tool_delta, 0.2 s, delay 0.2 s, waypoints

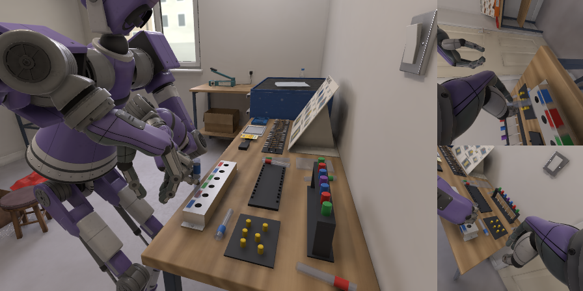R -110 206 332, 0 100 0, 98 0 19, 19, tips 15 30 125, 21 64 125, 4 64 125, -12 64 122. L -62 277 495, 76 65 2, -5 3 100, 4, tips 17 -34 125, 16 -62 126, 6 -45 64, -10 -43 56. Base. Camera 1190, -1 37 93, 100 2 0

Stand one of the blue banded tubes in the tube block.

R500500500500500501501t500500500i500500500m500499500r500500500 L513493506501498504496t501494499i501506498m500500500r500501501 B500500500
